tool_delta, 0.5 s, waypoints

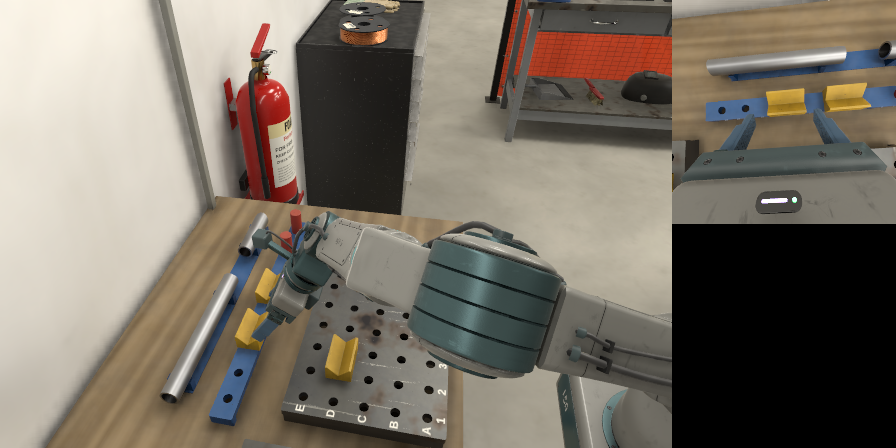R -133 650 559, -53 84 11, 21 0 98, 84. Base. Camera 1597, -1 63 78, 100 2 0

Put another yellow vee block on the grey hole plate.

R512504524500501500500
